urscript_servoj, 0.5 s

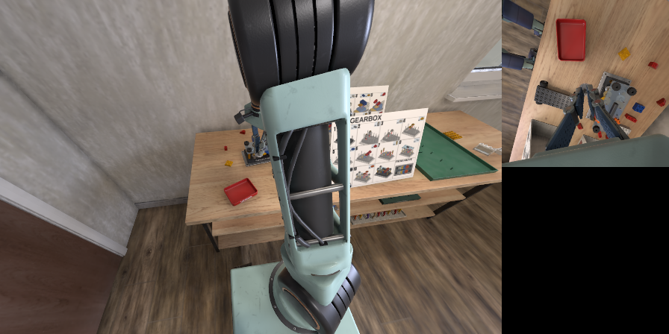R joints -35 20 -39 103 14 62 41, 486 23 157, -1 0 -100, 77 64 -1, 10. Torso joints 229. Base. Head -8 48. Camera -2 124 604, 66 -9 -74, -14 -99 0
servoj([-0.6069, 0.3566, -0.6818, 1.7905, 0.2486, 1.0878, 0.7097])
rq_move(236)
set_torso([0.229])
set_base([0.000, 0.000, 0.0000])
set_head([-0.1385, 0.8364])

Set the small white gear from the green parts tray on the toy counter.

servoj([-0.5977, 0.3702, -0.6689, 1.7750, 0.2630, 1.0891, 0.6933])
rq_move(240)
set_head([-0.1357, 0.8341])
